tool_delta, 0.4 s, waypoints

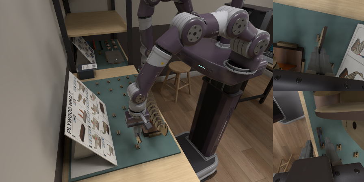R 58 603 895, 1 100 0, -96 1 -27, 32. L -3 603 502, -1 100 0, -96 -1 -27, 4. Base. Camera 708, -1 59 80, 100 1 0

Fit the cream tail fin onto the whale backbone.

R500500500 L514478439500500448496 B500500500
